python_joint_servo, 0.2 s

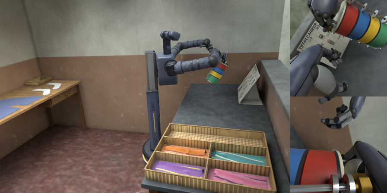R joints 101 20 -90 95 58 -43 9, 613 92 1096, 63 7 -78, 22 94 25, 0, tips 13 73 109, 19 35 118, 6 30 114, -10 42 57, -23 42 51. L joints 115 61 -102 97 116 -63 -21, 541 242 1080, -1 0 -100, -57 82 0, 46, tips 15 -16 124, 23 -77 126, 6 -77 125, -10 -40 66, -22 -39 59. Torso joints 656. Base. Camera -106 -2141 1630, -4 94 -34, 100 1 -8
right.servo_j([1.756, 0.349, -1.576, 1.666, 1.006, -0.743, 0.158])
right.gripper.move(0.000)
right.move_thumb(0.013, 0.073, 0.109)
right.move_index(0.019, 0.035, 0.118)
right.move_middle(0.006, 0.030, 0.114)
right.move_ring(-0.010, 0.042, 0.057)
right.move_little(-0.023, 0.042, 0.051)
left.servo_j([2.006, 1.058, -1.780, 1.700, 2.026, -1.104, -0.365])
left.gripper.move(0.046)
left.move_thumb(0.015, -0.016, 0.124)
left.move_index(0.023, -0.077, 0.126)
left.move_middle(0.006, -0.077, 0.125)
left.move_ring(-0.010, -0.040, 0.066)
left.move_little(-0.022, -0.039, 0.059)
torso.move(0.656)
base.move(0.000, 0.000, 0.000)

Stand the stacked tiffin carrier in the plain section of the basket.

right.servo_j([1.775, 0.360, -1.577, 1.692, 1.003, -0.761, 0.162])
right.move_thumb(0.018, 0.070, 0.111)
right.move_middle(0.005, 0.037, 0.118)
right.move_ring(-0.010, 0.043, 0.057)
right.move_little(-0.022, 0.042, 0.052)
left.servo_j([2.008, 1.062, -1.781, 1.707, 2.023, -1.103, -0.361])
left.move_middle(0.006, -0.078, 0.125)
left.move_little(-0.021, -0.039, 0.059)
